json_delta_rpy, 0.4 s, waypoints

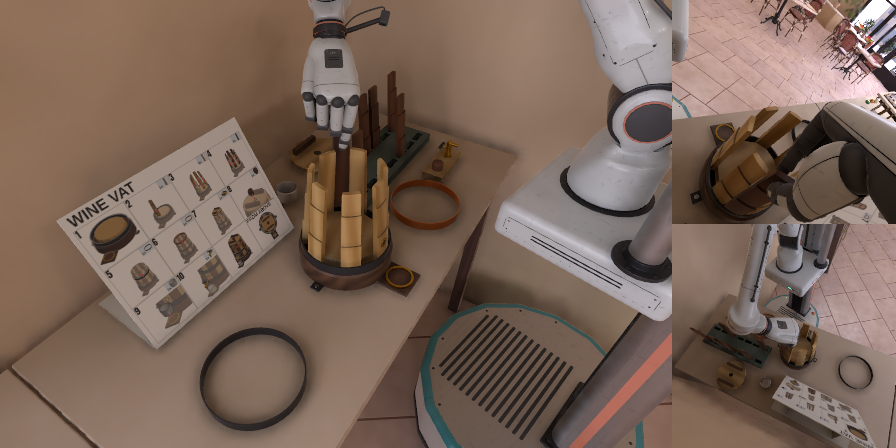R 506 294 1024, 1 1 -100, -77 64 0, 0, tips 22 51 176, 23 78 178, 9 64 89, -14 61 79, -31 60 72. Camera -69 865 1533, 53 -51 -68, -69 -72 0

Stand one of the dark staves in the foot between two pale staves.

{"arm": {"position": {"x": -2.1, "y": 2.1, "z": -1.8}, "rotation": {"roll": -0.4, "pitch": -0.3, "yaw": -0.2}, "thumb": {"thumb_x": 3.2, "thumb_y": 16.1, "thumb_z": -5.0}, "index": {"index_x": 2.3, "index_y": -15.1, "index_z": -5.6}, "middle": {"middle_x": -0.1, "middle_y": -0.9, "middle_z": 0.1}, "ring": {"ring_x": -0.5, "ring_y": -0.2, "ring_z": -0.1}, "little": {"little_x": 0.8, "little_y": -0.5, "little_z": 0.5}}}
